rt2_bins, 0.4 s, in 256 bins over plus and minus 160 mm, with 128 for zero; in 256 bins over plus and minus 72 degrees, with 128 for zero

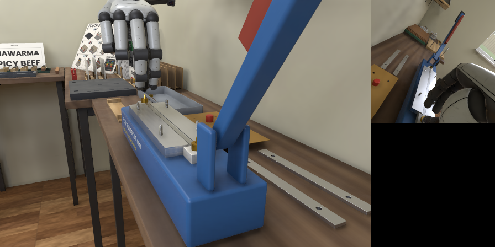R 552 39 116, -5 -24 -97, -13 -96 24, 14, tips 22 49 176, 34 84 178, 9 85 178, -14 57 93, -30 56 85. Base. Camera 411 -507 205, 37 88 -31, 92 -39 0

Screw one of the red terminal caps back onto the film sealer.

0 133 127 134 132 131 154 229 128 128 128 128 128 128 128 128 128 128 128 128 128 128 128 128 128 128
